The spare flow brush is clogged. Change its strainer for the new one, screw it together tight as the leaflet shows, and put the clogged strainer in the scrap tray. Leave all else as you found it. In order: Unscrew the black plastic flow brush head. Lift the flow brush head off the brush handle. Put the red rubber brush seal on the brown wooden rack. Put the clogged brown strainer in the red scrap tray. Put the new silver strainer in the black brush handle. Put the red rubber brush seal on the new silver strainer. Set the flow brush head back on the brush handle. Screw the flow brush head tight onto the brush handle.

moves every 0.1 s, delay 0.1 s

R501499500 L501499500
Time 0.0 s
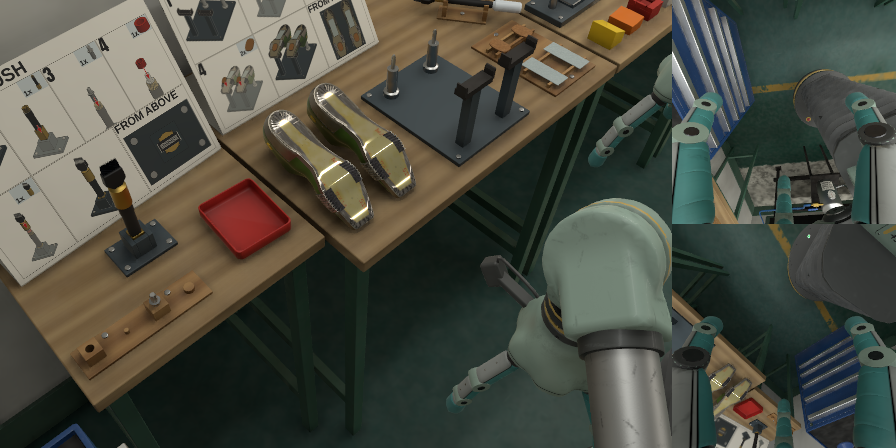C552 R597651389501600500458500409142t500418647i571541647m429541647e638620438 L547663317500600501542499591142t500582647i571459647m429459647e551626250

R501497500 L501496500
R501490500e499492500 L501490500e499492502
R502481499e499483500 L502481499e499483501
R502472499e499474499 L502472499e500474501
R502466499e500469498 L502466499e501469502
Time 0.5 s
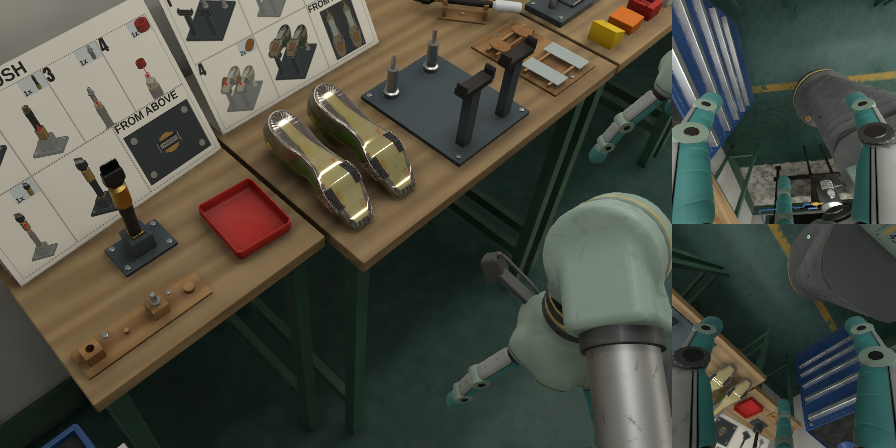C552 R596648389501600500458500409142t500418647i571541647m429541647e638618437 L547661317500600501542499591142t500582647i571459647m429459647e551624250

R501467499e500469498 L501467500e501470502
R501470500e499471499 L501470500e500472502
R501471500e499473500 L501471500e499473502
R501474500e498475501 L501474500e498475501
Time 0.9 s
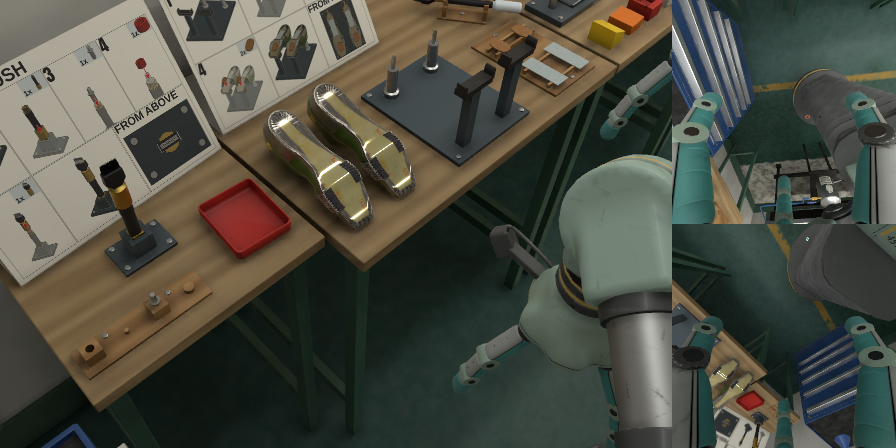C552 R597638389501600500458500409142t500418647i571541647m429541647e638608437 L547651317500600501542499591142t500582647i571459647m429459647e552614250

R501480499e497480503 L501480500e497479501
hold
hold
hold
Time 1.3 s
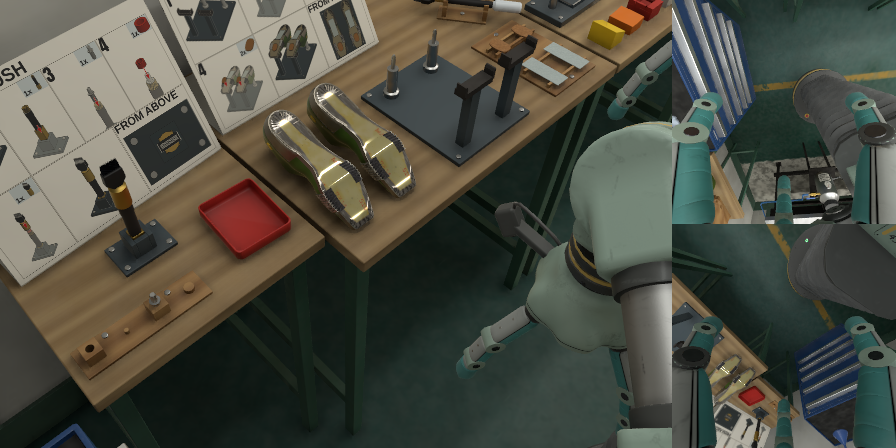C552 R597631389501600500458500409142t500418647i571541647m429541647e638600437 L547644317500600501542499591142t500582647i571459647m429459647e551606250

R501498500
hold
hold
hold
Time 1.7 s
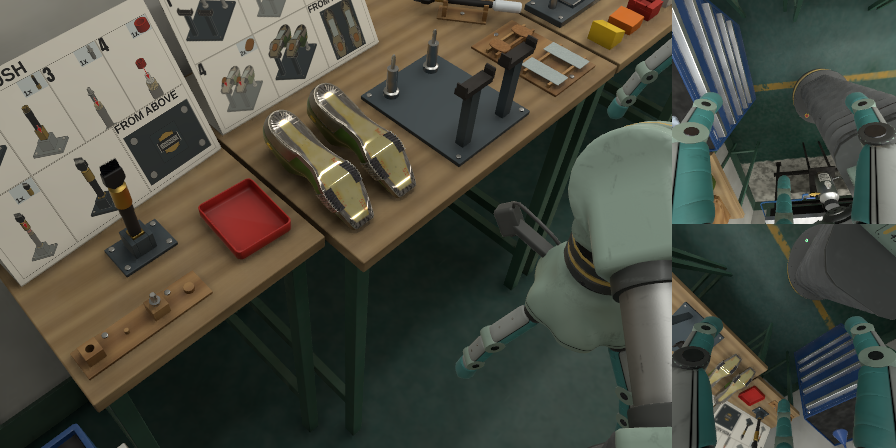C552 R596631389501600500458500409142t500418647i571541647m429541647e638600438 L547644317500600501542499591142t500582647i571459647m429459647e551606250

B502501500
B507503499
B512505497
B518508496
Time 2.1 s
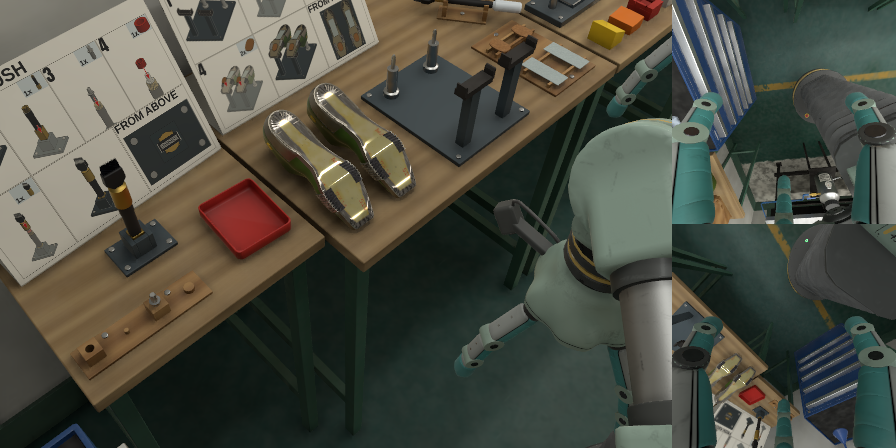C552 R596631389500600500458500409142t500418647i571541647m429541647e636600438 L546643318500600501542499591142t500582647i571459647m429459647e550606250

B524511495
B529513495
B533514494
B538516493
